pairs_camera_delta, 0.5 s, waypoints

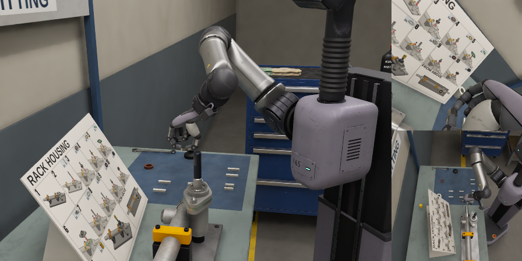R -30 49 1024, 1 95 32, -90 -13 41, 4, tips 15 26 90, 16 48 91, 6 37 56, -8 35 50. Base. Camera 572, -1 -95 -31

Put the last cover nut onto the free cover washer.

position x=+42 y=+44 z=-40 rotation rx=-0.1 ry=+0.3 rz=+0.1 grip=-3 thumb thumb_x=+0 thumb_y=+3 thumb_z=-1 index index_x=+1 index_y=-3 index_z=-2 middle middle_x=+0 middle_y=+0 middle_z=+0 ring ring_x=+0 ring_y=+0 ring_z=+0 | base forward=+0 left=+0 turn_left=+0.1
